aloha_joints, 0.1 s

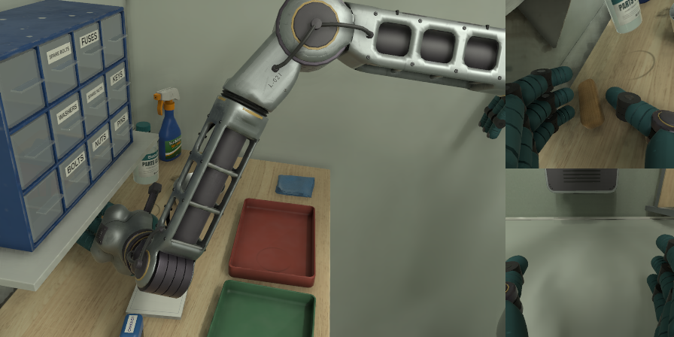R joints -37 28 -4 125 -23 40 -37, 448 59 240, 0 0 -100, 0 100 0, 202, tips 0 -119 232, 37 116 235, 0 116 235, -37 116 235. L joints 94 59 -22 80 -62 -80 90, 47 1066 44, 72 60 -34, 41 -77 -49, 52, tips 0 41 232, 37 -39 234, 0 -39 234, -37 -39 234. Torso joints 230. Camera -722 666 669, 86 10 -49, 15 -99 7
[1.645, 1.027, -0.392, 1.395, -1.087, -1.393, 1.572, 0.26, 0.000, 0.041, 0.232, 0.037, -0.039, 0.234, 0.000, -0.039, 0.234, -0.037, -0.039, 0.234, -0.639, 0.497, -0.063, 2.185, -0.410, 0.699, -0.644, 1.00, 0.000, -0.119, 0.232, 0.037, 0.116, 0.235, 0.000, 0.116, 0.235, -0.037, 0.116, 0.235, 0.230]

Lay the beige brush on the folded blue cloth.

[1.643, 1.026, -0.391, 1.397, -1.086, -1.391, 1.571, 0.26, 0.000, 0.041, 0.232, 0.037, -0.039, 0.234, 0.000, -0.039, 0.234, -0.037, -0.039, 0.234, -0.639, 0.497, -0.063, 2.185, -0.410, 0.699, -0.644, 1.00, 0.000, -0.119, 0.232, 0.037, 0.116, 0.235, 0.000, 0.116, 0.235, -0.037, 0.116, 0.235, 0.230]
